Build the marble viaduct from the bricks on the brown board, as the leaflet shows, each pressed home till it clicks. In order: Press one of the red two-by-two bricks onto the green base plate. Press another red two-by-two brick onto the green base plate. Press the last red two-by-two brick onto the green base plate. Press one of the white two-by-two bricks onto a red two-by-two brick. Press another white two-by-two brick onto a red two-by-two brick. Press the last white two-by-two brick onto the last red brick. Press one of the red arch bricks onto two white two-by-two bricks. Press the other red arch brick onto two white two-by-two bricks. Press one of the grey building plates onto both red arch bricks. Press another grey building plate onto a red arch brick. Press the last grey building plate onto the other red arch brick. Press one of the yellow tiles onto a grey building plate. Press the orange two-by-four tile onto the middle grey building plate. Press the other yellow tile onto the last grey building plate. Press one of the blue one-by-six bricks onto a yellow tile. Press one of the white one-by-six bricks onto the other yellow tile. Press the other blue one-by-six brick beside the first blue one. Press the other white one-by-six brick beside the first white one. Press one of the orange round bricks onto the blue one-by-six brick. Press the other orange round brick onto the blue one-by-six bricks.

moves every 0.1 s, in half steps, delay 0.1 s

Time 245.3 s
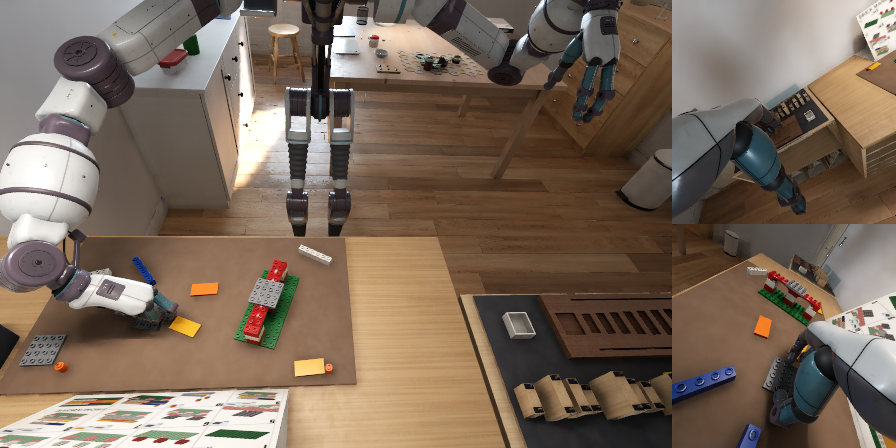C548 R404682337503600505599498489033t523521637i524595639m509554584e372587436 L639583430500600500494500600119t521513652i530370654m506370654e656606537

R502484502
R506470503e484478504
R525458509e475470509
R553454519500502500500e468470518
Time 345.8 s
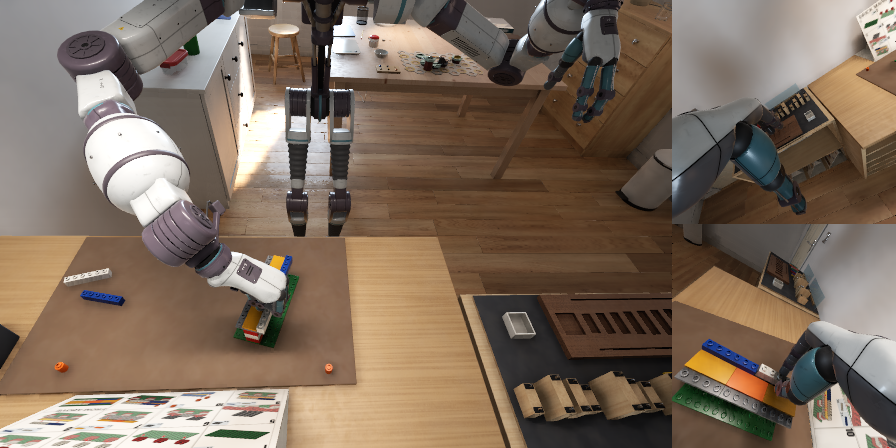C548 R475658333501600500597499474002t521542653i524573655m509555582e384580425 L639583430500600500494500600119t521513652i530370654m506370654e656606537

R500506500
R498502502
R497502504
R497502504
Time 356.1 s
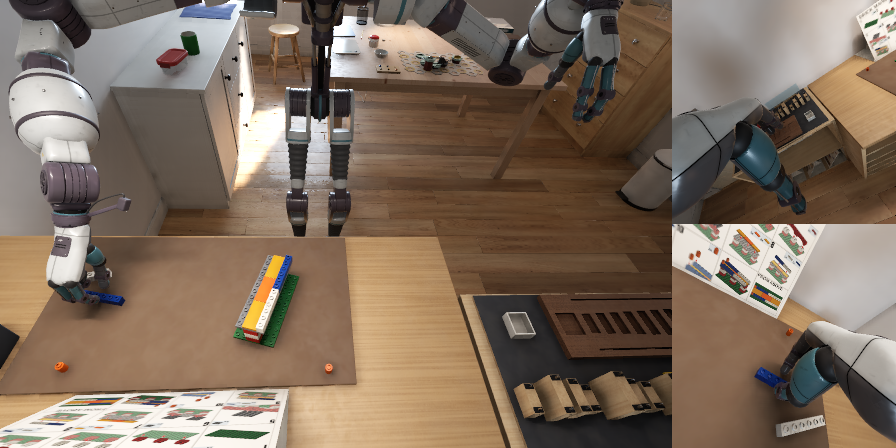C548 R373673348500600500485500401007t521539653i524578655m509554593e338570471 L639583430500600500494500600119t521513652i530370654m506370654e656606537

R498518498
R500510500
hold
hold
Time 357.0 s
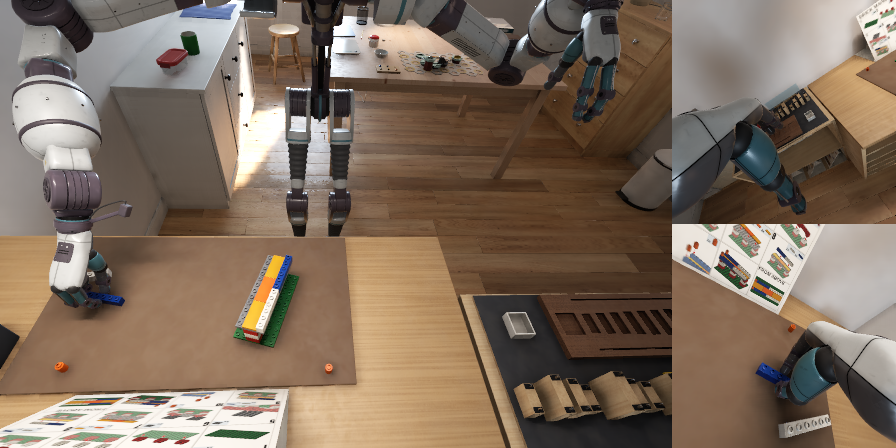C548 R373677348500600500485500401003t521542653i524576655m509554593e339572470 L639583430500600500494500600119t521513652i530370654m506370654e656606537

Rt501505498i501495498m500500497
Rm500499496
Rt501506499i501494499
Rm500500496
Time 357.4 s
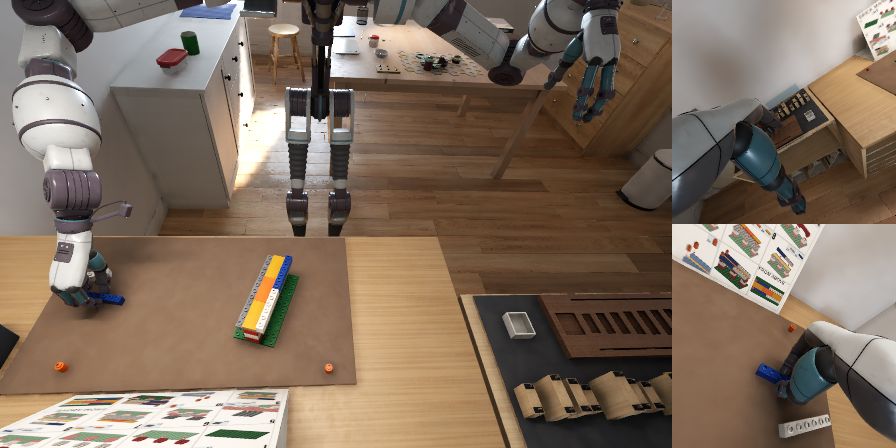C548 R373677348500600500485500401002t521543653i524575655m509554591e339572470 L639583430500600500494500600119t521513652i530370654m506370654e656606537

Rm500500496
Rm500500496
R500498500500498500500m500500496
R504484501
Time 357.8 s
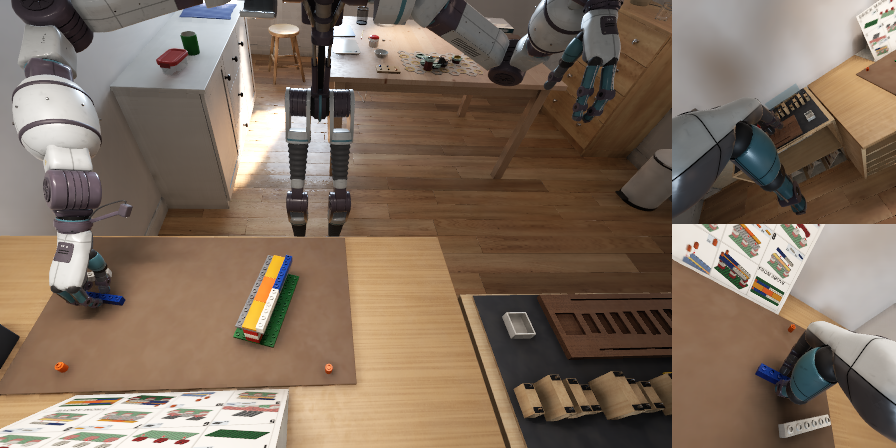C548 R373677348500600500485500401001t521543653i524574655m509554586e339572470 L639583430500600500494500600119t521513652i530370654m506370654e656606537

R514466502500494500500
R545458504500480500500m500501498
R578460508500466500500
R603470513500456500500e503486490
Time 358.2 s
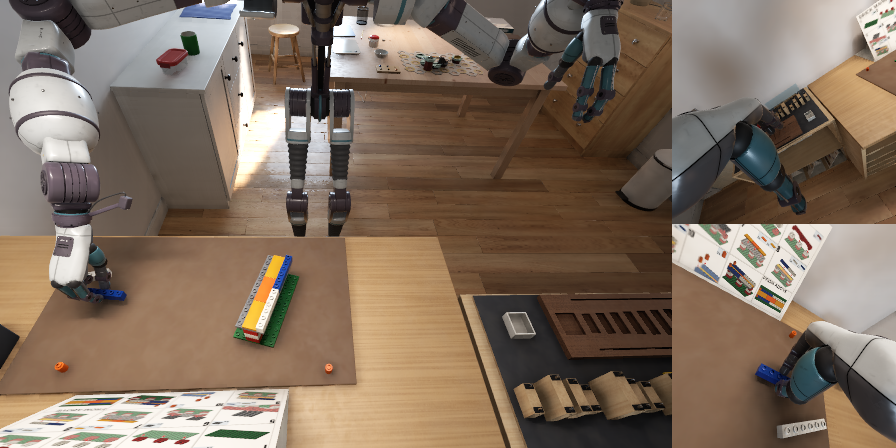C548 R377671348500600500492500400001t521543653i524574655m509554583e338570472 L639583430500600500494500600119t521513652i530370654m506370654e656606537

R613476514500450500500e508486481
R617478513500448498500e511490476
R617478515500446498500e515494472
R619480517500446498500e518496465
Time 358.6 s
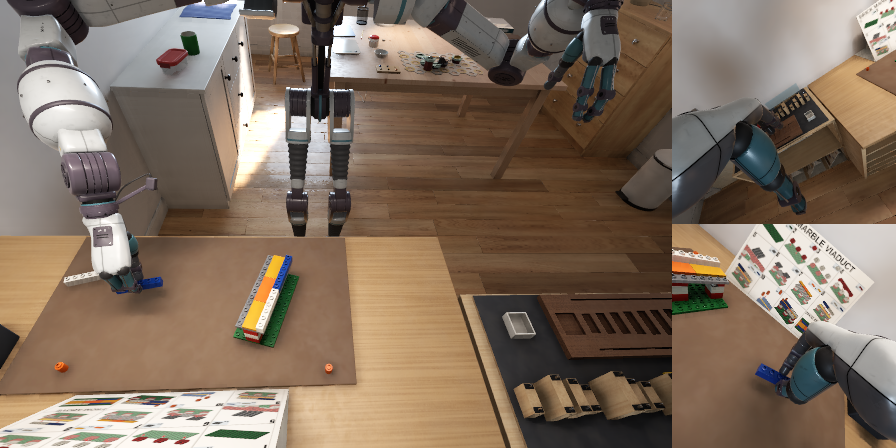C548 R397666350499600499522500402002t521543653i524574655m509555582e340568468 L639583430500600500494500600119t521513652i530370654m506370654e656606537

R619480517500448498500e523498461
R619480517502448498500e528500454
R619476515502448498500e532500449
R619480515502448500500e537506447
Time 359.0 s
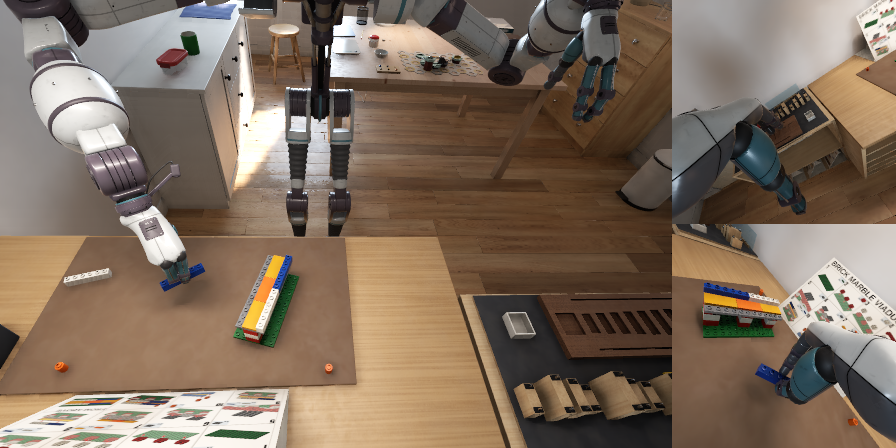C548 R425660354500600498561499421002t521543653i524574655m509555582e344567460 L639583430500600500494500600119t521513652i530370654m506370654e656606537

R619476513500448500500e543510444
R614476511500450498500e545510444
R604484513502454498500e547514445
R588486511502460498500e544514452
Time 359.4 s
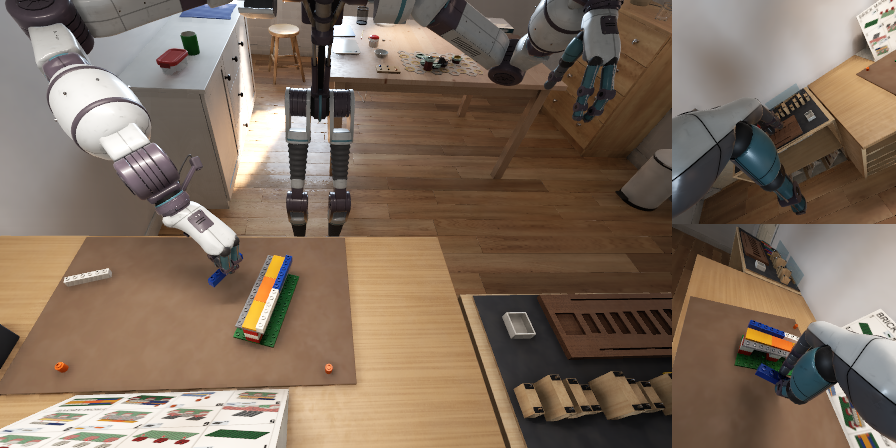C548 R450656357500600498586499449002t521543653i524574655m509555582e353568449 L639583430500600500494500600119t521513652i530370654m506370654e656606537

R572490509500468498500e539512461
R549508508502478498500
R529514504502488500500
R512516502500494500500
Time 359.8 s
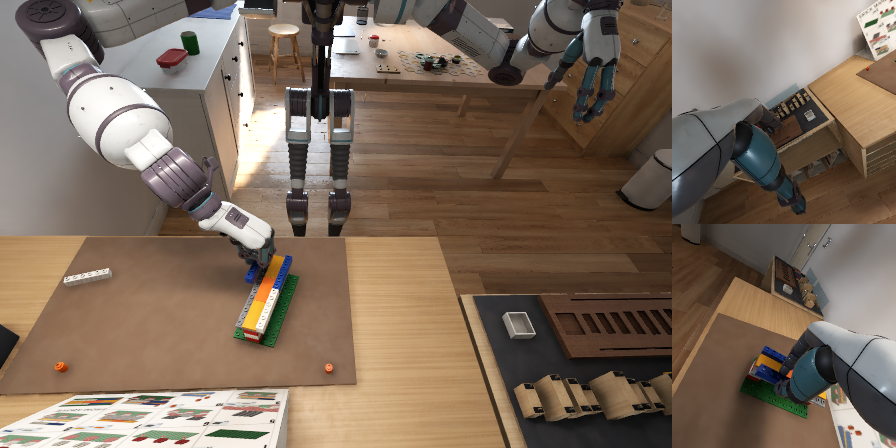C548 R465654359501600499595499470002t521543653i524574655m509555582e361571441 L639583430500600500494500600119t521513652i530370654m506370654e656606537

R502510502
R498506500
hold
R500502500
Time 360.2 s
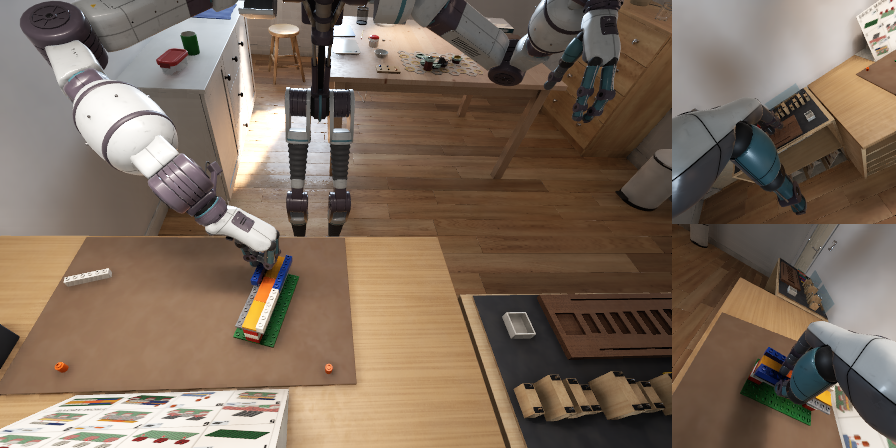C548 R467656360501600499596499473002t521543653i524574655m509555582e362573440 L639583430500600500494500600119t521513652i530370654m506370654e656606537

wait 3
R500500500
hold
hold
R500502500502500502500
R502502498504502503500
R502504498
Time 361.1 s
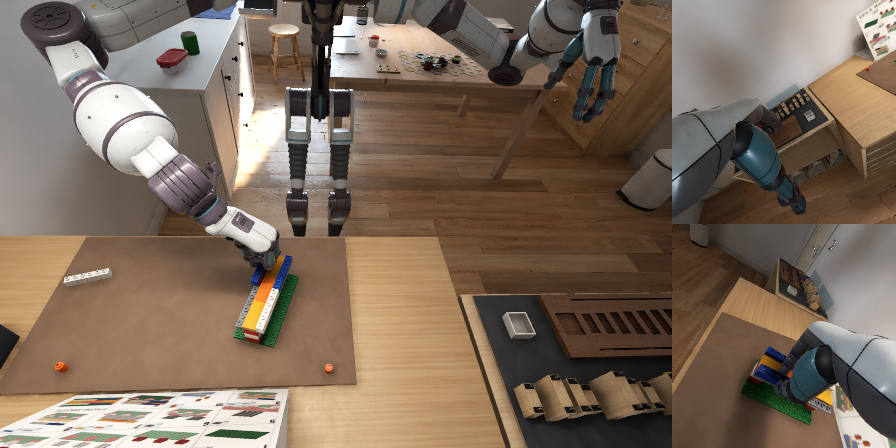C548 R467657360501600499596499473002t521543653i524574655m509555582e362573439 L639583430500600500494500600119t521513652i530370654m506370654e656606537

R500506500
R500506500
R500504500
R502502500
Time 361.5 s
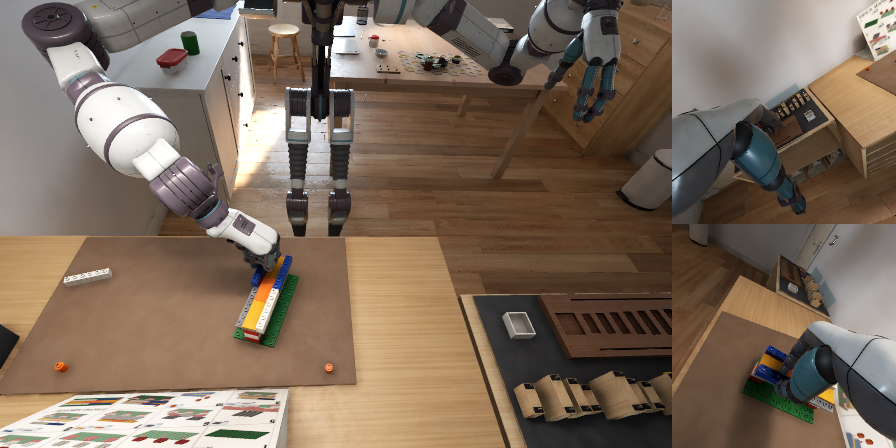C548 R467658359500600501596500472002t521543653i524574655m509555582e363573439 L639583430500600500494500600119t521513652i530370654m506370654e656606537

R504502499
R506502499
hold
R502504500
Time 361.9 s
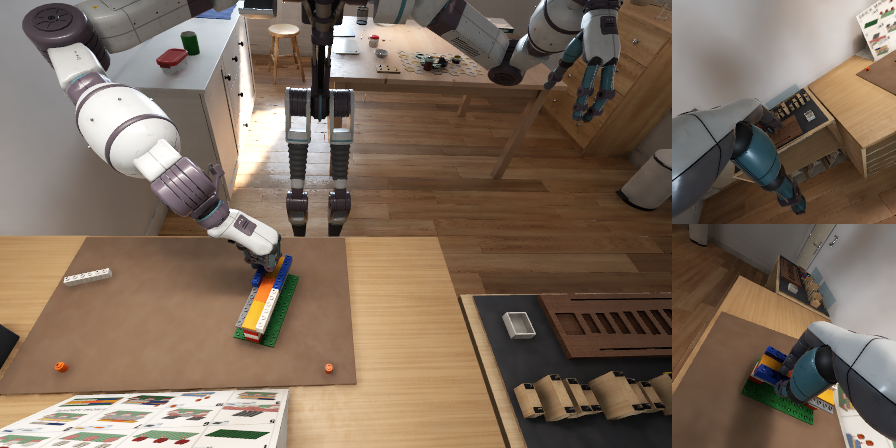C548 R468658359500600501596500472002t521543653i524574655m509555582e364573438 L639583430500600500494500600119t521513652i530370654m506370654e656606537

R500504500
hold
R500504500
hold
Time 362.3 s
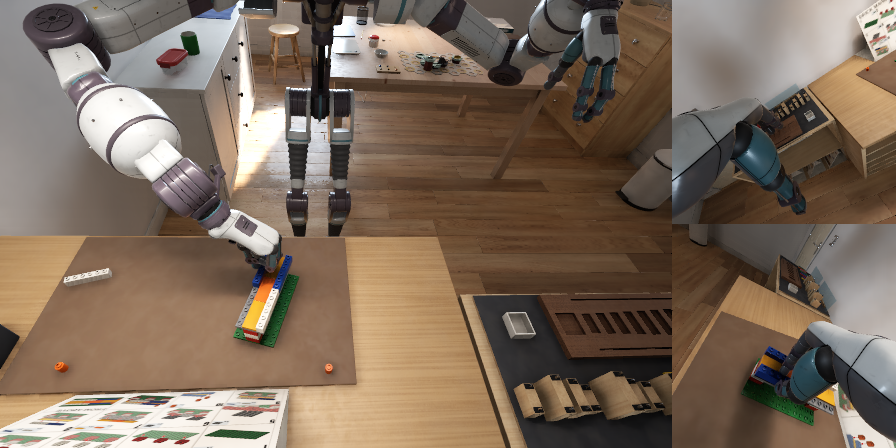C548 R468658359500600501596500472002t521543653i524574655m509555582e364573438 L639583430500600500494500600119t521513652i530370654m506370654e656606537

hold
R500502500t501504499i500496499
R500500500t500501500i500499500
R500498500t500499500i500501500
R500496498
R500488498t500499500i500501500
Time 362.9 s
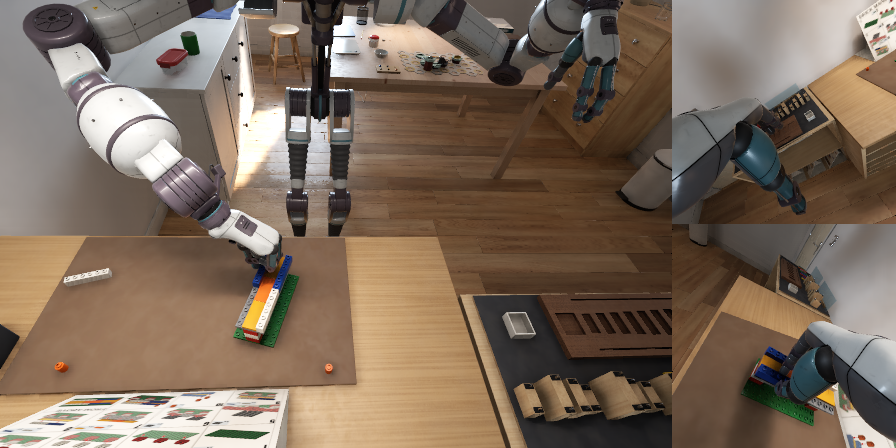C548 R468658359500600501596500472003t521542654i524575655m509555582e364573438 L639583430500600500494500600119t521513652i530370654m506370654e656606537

R500478500t500499500i500501500
R500474500t500497500i499503500
R500476500m500500503e498482498
Ri500501500m500501505
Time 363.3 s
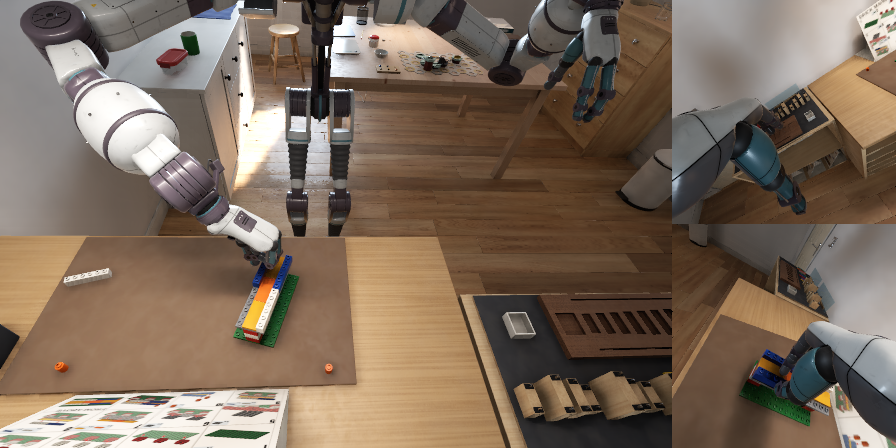C548 R468655359500600501596500472005t521541654i524576655m509555582e363572438 L639583430500600500494500600119t521513652i530370654m506370654e656606537

R500494498m500501505
Rm499501505
R500500500
R502500500t501503500i500497500m500499505
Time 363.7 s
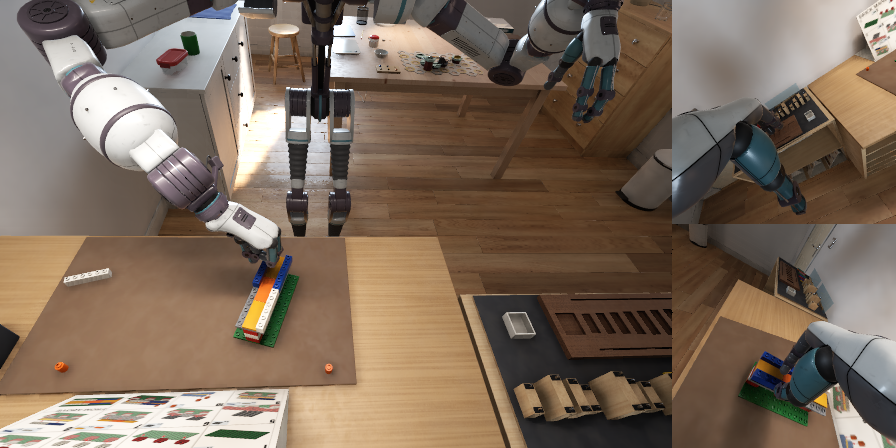C548 R468653359500600501596500472008t521538654i524578655m509556587e363570438 L639583430500600500494500600119t521513652i530370654m506370654e656606537

R509500495t501505499i500495499
R517500490t501503500i500497500m500499503
R519500488t500501500i500499500
R517500488
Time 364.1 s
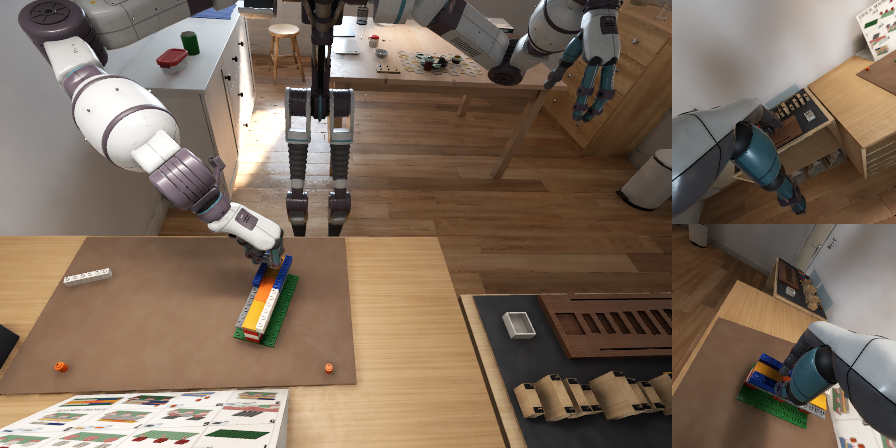C548 R470652358500600501596500473002t521542653i524574655m509555592e365570437 L639583430500600500494500600119t521513652i530370654m506370654e656606537

R511500491
R505500495
hold
hold
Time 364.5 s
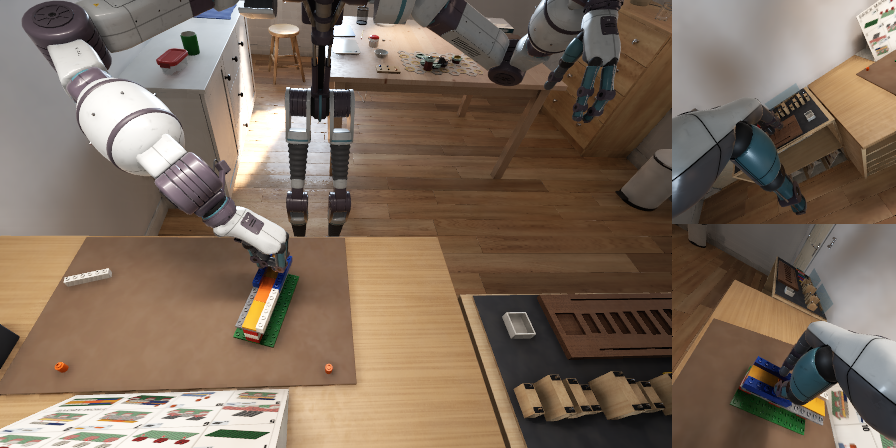C548 R472653356500600501596501473003t521542653i524574655m508555593e367571435 L639583430500600500494500600119t521513652i530370654m506370654e656606537

R500500500
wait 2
R500502502
R500504502
R500506500
R500506500
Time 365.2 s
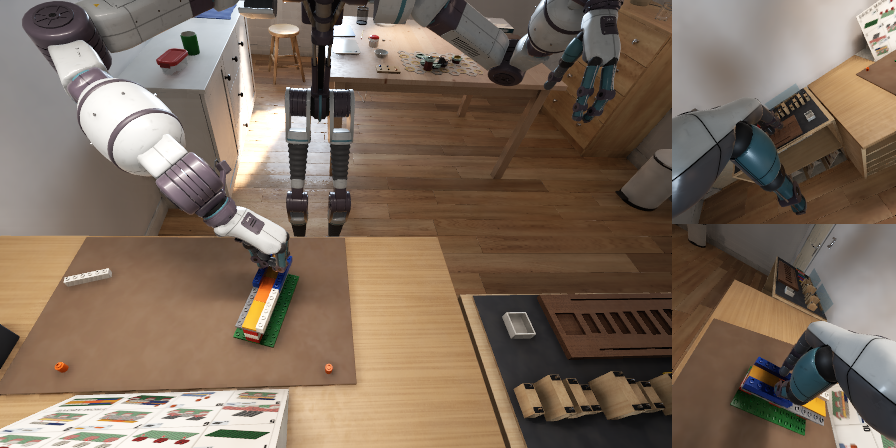C548 R472653356500600501596500472003t521541653i524574655m508555593e367571435 L639583430500600500494500600119t521513652i530370654m506370654e656606537

R498510500
R496514502
R494516503
R494520503
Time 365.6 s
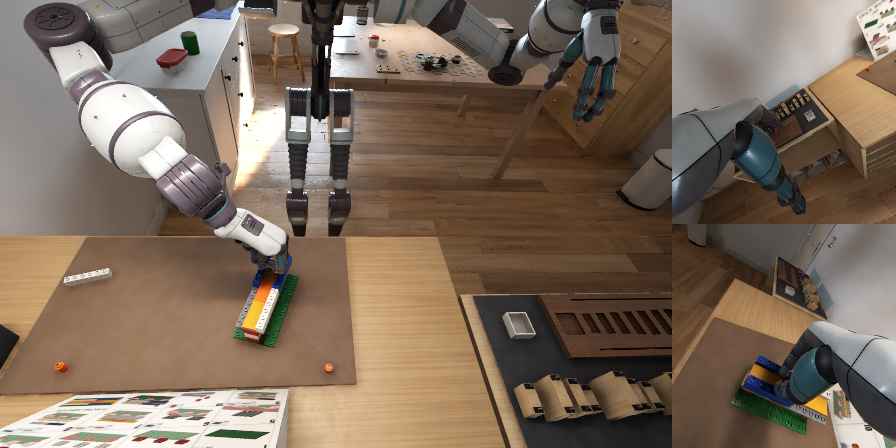C548 R472654356500600501596500472001t521543653i524574655m508555593e367572435 L639583430500600500494500600119t521513652i530370654m506370654e656606537

R496520501
Rt501496501
R498516500
Rt501495501
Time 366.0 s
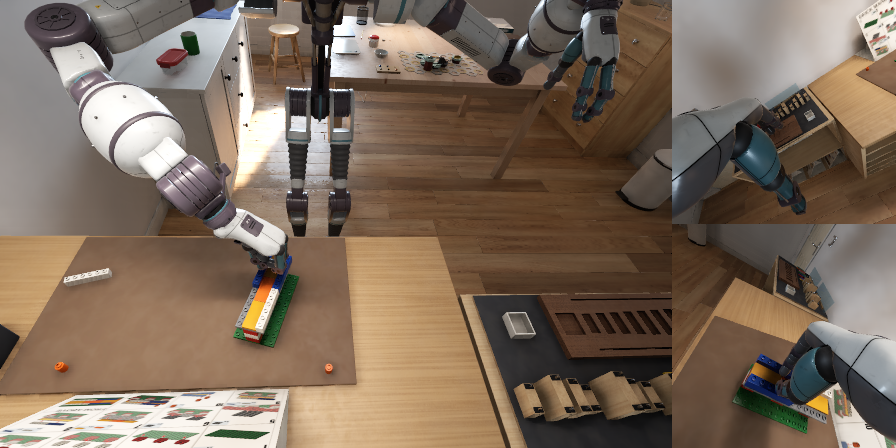C548 R472655357499600501596501472000t521544653i524574655m508555593e367572435 L639583431500600500494500600119t521513652i530370654m506370654e656606537

hold
Rt501494502
hold
hold
R498510500
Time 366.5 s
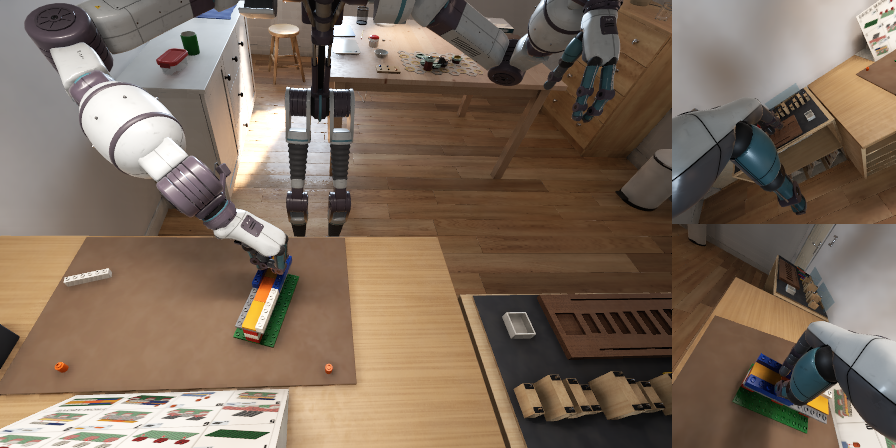C548 R472655357499600501596501472002t521542653i524574655m508555593e367572435 L639583430500600500494500600119t521513652i530370654m506370654e656606537

R498508500
R496508501t501495501
hold
hold
hold
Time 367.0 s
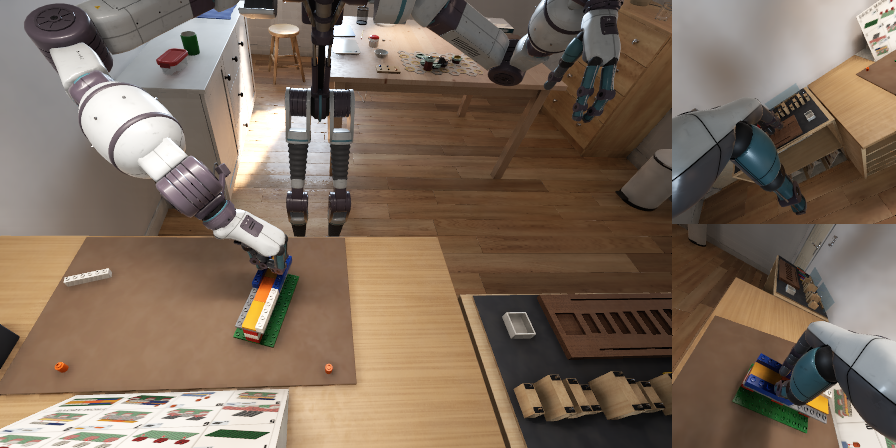C548 R471655357499600501596501472002t522542653i524574655m508555593e367572435 L639583430500600500494500600119t521513652i530370654m506370654e656606537

R498510500
R498514500
R500510500t500500501
R500512500
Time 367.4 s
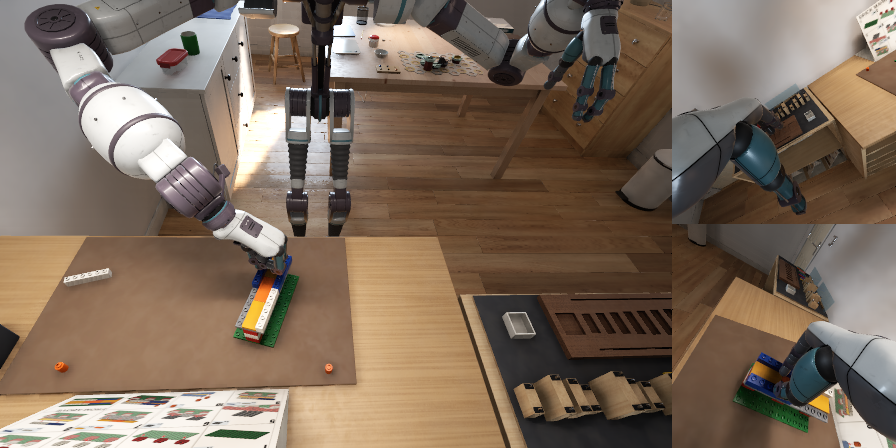C548 R471656357500600501596501472005t522539654i524574655m508555593e367573436 L639583430500600500494500600119t521513652i530370654m506370654e656606537

Rt499500500
Rt499501500
hold
Rt499501500
hold
Rt499502499
R500514498
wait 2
